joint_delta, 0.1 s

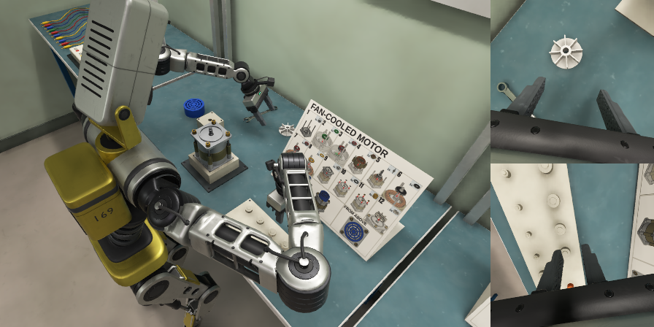R joints 122 75 -123 129 -85 83 -42, 329 -292 104, 0 0 -100, 100 6 0, 28. L joints 95 27 -108 68 107 -48 150, 622 98 79, 33 -38 -87, -89 -43 -15, 78. Torso joints 429. Base. Camera -79 -614 863, 43 53 -73, 77 -64 0

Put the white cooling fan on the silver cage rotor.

R477615503477446531163500 L451427520381526536579500 B500500500
